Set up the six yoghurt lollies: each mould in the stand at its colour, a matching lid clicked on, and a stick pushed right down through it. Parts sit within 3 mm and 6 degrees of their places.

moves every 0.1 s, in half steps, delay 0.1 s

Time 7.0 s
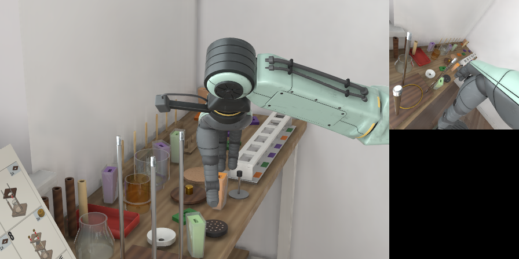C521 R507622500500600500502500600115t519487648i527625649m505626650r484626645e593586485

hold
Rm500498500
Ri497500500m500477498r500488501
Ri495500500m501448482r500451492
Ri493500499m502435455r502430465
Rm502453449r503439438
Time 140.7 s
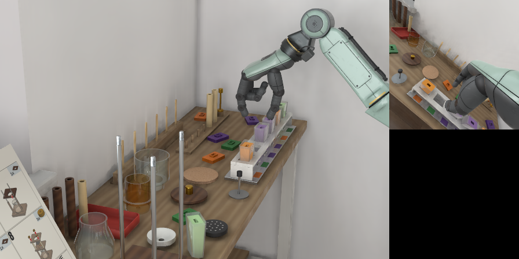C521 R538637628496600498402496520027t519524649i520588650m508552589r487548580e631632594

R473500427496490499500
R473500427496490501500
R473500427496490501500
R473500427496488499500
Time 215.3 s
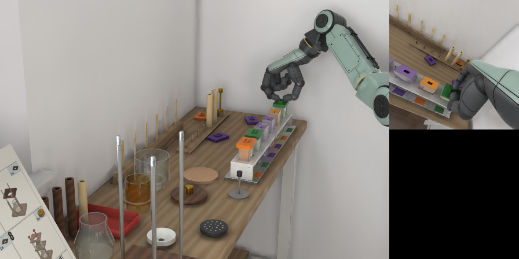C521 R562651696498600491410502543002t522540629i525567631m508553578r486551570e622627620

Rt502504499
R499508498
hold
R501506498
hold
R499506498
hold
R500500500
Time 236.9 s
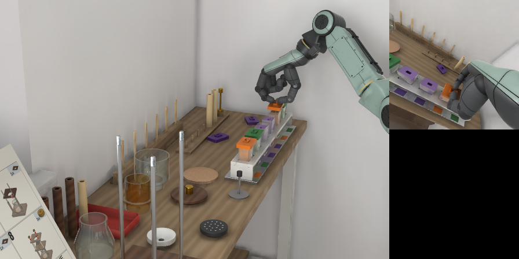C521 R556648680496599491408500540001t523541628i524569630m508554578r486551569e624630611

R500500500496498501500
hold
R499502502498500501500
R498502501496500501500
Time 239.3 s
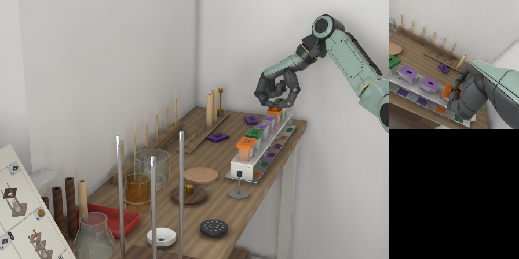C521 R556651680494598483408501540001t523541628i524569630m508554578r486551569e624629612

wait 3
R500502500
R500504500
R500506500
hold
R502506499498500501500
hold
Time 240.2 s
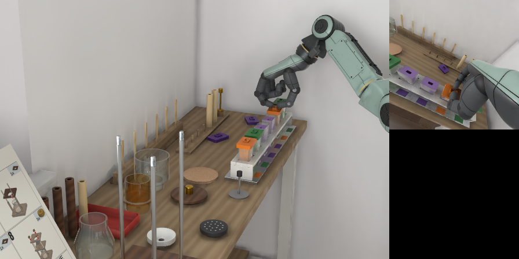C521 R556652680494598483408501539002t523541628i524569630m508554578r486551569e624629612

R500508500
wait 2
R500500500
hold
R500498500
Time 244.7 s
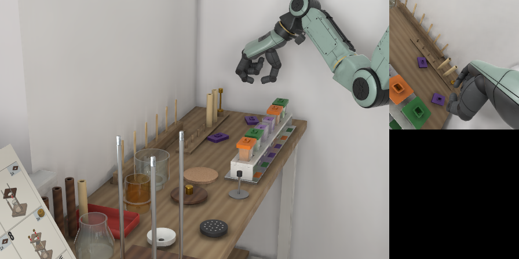C521 R546642710501599515401500510008t522537628i524575631m508552589r486548579e612620634

R494510516508492500500
R496512514506496500500
R496520514
R496532514
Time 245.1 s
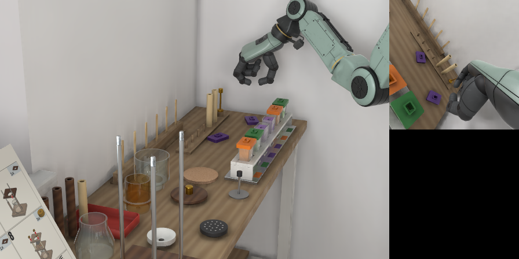C521 R544646715501598521400500505008t522537628i524575631m508552589r486548579e611620635

R497540511
R499548504
R500550500
R502546499
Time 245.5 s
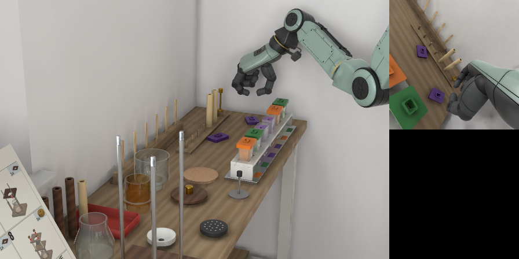C521 R544655716501598521400500505008t522537628i524575631m508552589r486548579e612620635

R502534499
R500522500
R500510500
R499504498
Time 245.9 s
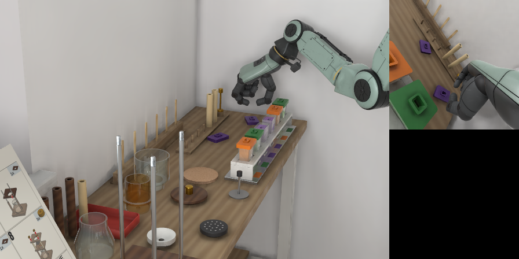C521 R544661716501598521400500506008t522537628i524575631m508552589r486548579e613621633

hold
hold
hold
R500502500
R501506502
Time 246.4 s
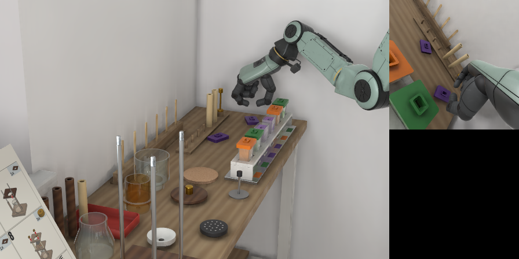C521 R544662716501598521400500506008t522537628i524575631m508552589r486548579e613621633

R501508502
R500508500
R500510500
R500510500
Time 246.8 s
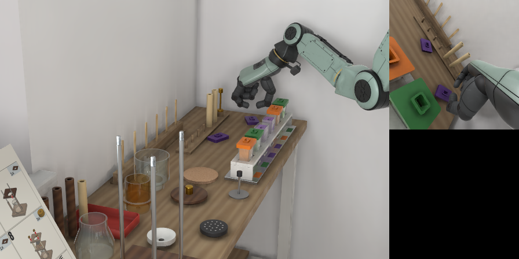C521 R544664716501598521400500505008t522537628i524575631m508552589r486548579e613621633

R501508502
R501508502498500501500
R500508500
R500510500
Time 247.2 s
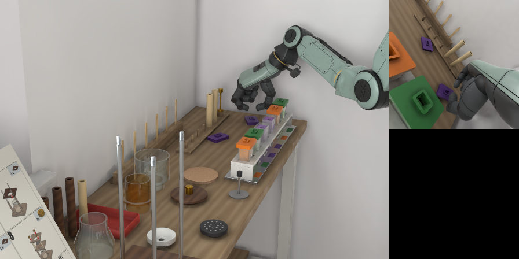C521 R544666717501598521400499506008t522537628i524575631m508552589r486548579e613621633

R500510500
R500508500
R500508500
R500510500
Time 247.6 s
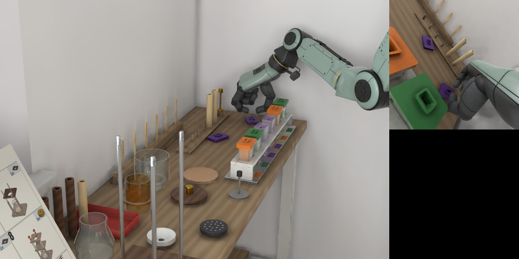C521 R544668717501598521400499506008t522537628i524575631m508552589r486548579e613621633

R500508500
R500508500
R500510500
R500510500
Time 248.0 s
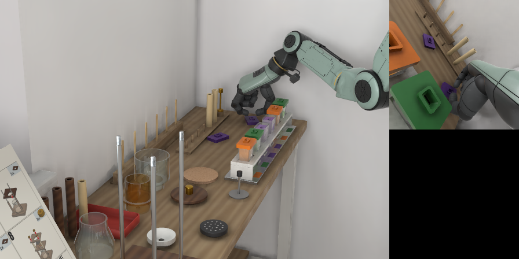C521 R544670717501598520400500506008t522537628i524575631m508552589r486548579e613621633

R500508500
R499508498
R499510498
R500510500
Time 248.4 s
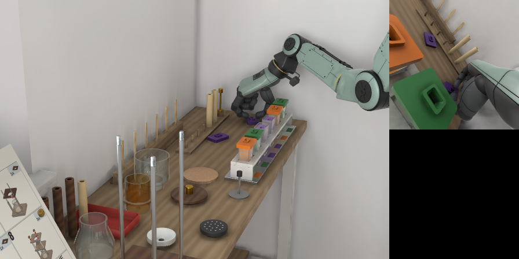C521 R543672716501598521400499506008t522537628i524575630m508552589r486548579e613621632

R500500500
hold
hold
hold
hold
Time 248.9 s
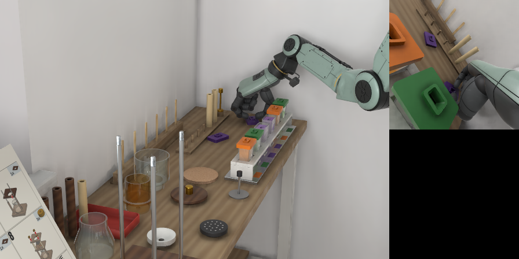C521 R543672716501598521400499506008t522537628i524575630m508552589r486548579e613621632

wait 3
Ri500500501
R502502499
hold
R500504500
R500504500
hold
hold
Rt500502500i500498500
Rt500504500i501495500
hold
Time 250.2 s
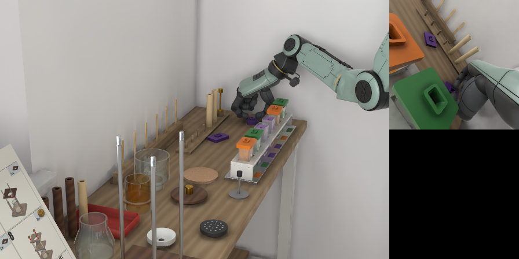C521 R543672716500598521400499506006t523538628i524574630m508552589r486548579e613621632

Rt500503500i501495500
Rt500498500i500495500
R500502500
Rt500499500i499500500
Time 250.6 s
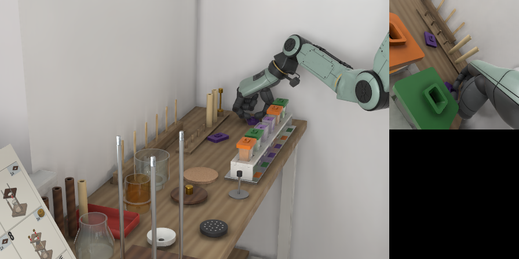C521 R544672716500598521400499506002t522539628i525568630m508552589r486548579e613621632

Rt500504499i500499499m500500498r500500498
Rm500500496r500500496
R500502500t500505499i500497499
Rm500500496r500500496
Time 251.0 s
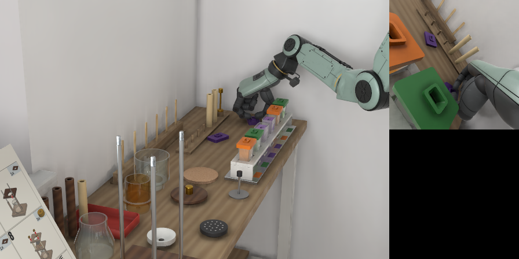C521 R544672716501598521400499506002t522539628i525568630m508553587r486548578e613621632

Rm500500496r500500497
R500504500r500500497
Rm500500496r500501497
hold
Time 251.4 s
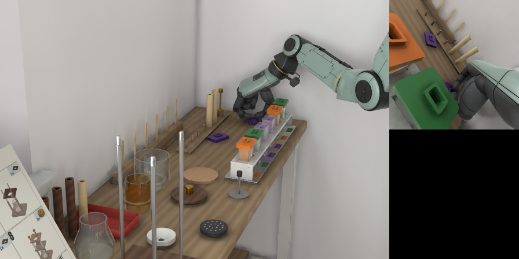C521 R544672716500598521400499506002t522540629i524568630m508553582r486549573e613621632

Rm500500497r500501498
Rm500501497r500501498
R500500500
R500498500
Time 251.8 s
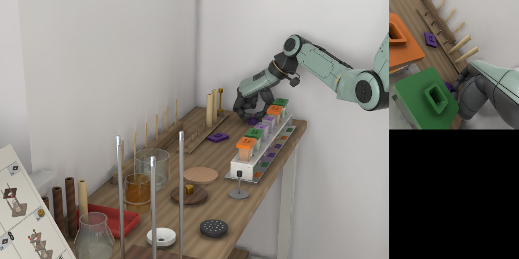C521 R544672716500598521400499505002t522540629i524568630m508553578r486550570e613621632

R500496500
R500490500i501495498
R500484500
R498478501t500503499i500496498m500500501
